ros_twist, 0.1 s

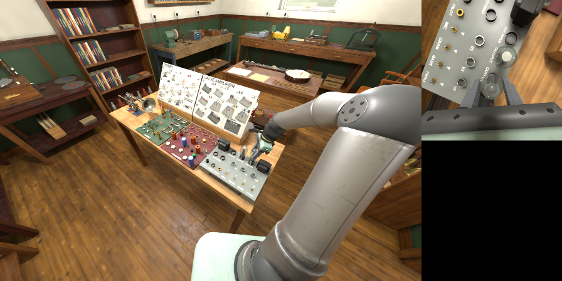R 494 -33 143, 2 26 -96, 100 -5 0, 40. Head 5 46. Camera 13 156 718, 70 6 -72, 8 -100 0

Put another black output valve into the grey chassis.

twist: {linear: {x: -0.005, y: -0.010, z: -0.021}, angular: {x: 0.00, y: 0.00, z: 0.00}}
gripper: {position: 0.032}
head: {pan: 0.00, tilt: 0.00}
